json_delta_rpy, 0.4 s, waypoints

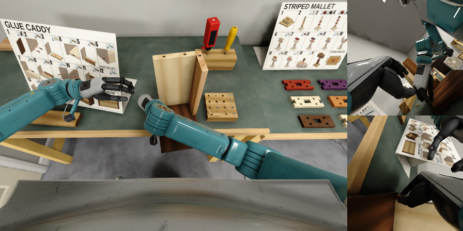R 454 68 845, 50 -32 -81, 59 81 5, 0, tips 16 37 125, 16 55 127, 6 44 67. L 427 158 949, 12 -82 -56, 1 57 -82, 44, tips 15 -18 125, 21 -76 126, 4 -76 126. Base. Head 0 62. Camera 125 0 1365, 47 0 -88, 0 -100 0

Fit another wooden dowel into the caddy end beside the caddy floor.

{"right": {"position": {"x": 1.2, "y": -0.2, "z": -4.9}, "rotation": {"roll": 0.0, "pitch": 0.1, "yaw": 0.0}, "grip": 0.01, "thumb": {"thumb_x": 1.0, "thumb_y": 8.5, "thumb_z": -2.5}, "index": {"index_x": 1.0, "index_y": -8.5, "index_z": -3.0}, "middle": {"middle_x": 0.0, "middle_y": 1.0, "middle_z": -2.7}}, "left": {"position": {"x": 0.4, "y": 0.2, "z": -0.3}, "grip": 0.46, "thumb": {"thumb_x": -0.1, "thumb_y": 0.2, "thumb_z": 0.0}, "index": {"index_x": 0.0, "index_y": -0.1, "index_z": 0.0}, "middle": {"middle_x": 0.0, "middle_y": -0.1, "middle_z": 0.0}}, "base": {"forward": 0.0, "left": -0.1, "turn_left": 0.0}}
